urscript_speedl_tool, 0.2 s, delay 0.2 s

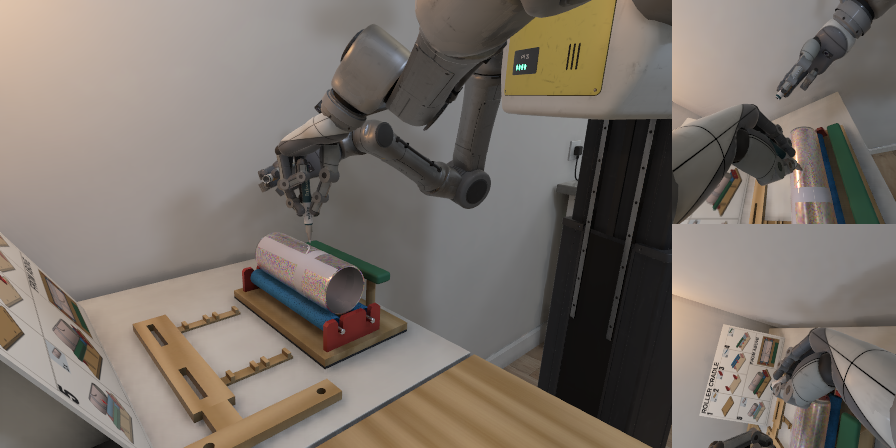R -114 141 776, -23 5 -97, -82 53 22, 3, tips 17 40 134, 26 59 135, 7 59 135, -11 46 60. L -41 164 655, -4 100 -3, 85 2 -53, 2, tips 17 -40 133, 26 -57 135, 6 -59 136, -11 -47 60. Base. Camera 351, 0 28 96, 100 -1 0

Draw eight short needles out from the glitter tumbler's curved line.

speedl(in_tool([0.000, 0.000, 0.000, 0.00, 0.00, 0.00]), a=5) # right
rq_move(255) # right
set_thumb([0.000, 0.000, 0.000]) # right
set_index([0.000, 0.000, 0.000]) # right
set_middle([0.000, 0.000, 0.000]) # right
set_ring([0.000, 0.000, 0.000]) # right
speedl(in_tool([-0.006, -0.001, 0.003, 0.00, 0.00, 0.00]), a=5) # left
rq_move(255) # left
set_thumb([0.000, 0.000, 0.000]) # left
set_index([0.000, 0.000, 0.000]) # left
set_middle([0.000, 0.000, 0.000]) # left
set_ring([0.000, 0.000, 0.000]) # left
set_base([0.000, 0.000, 0.00])
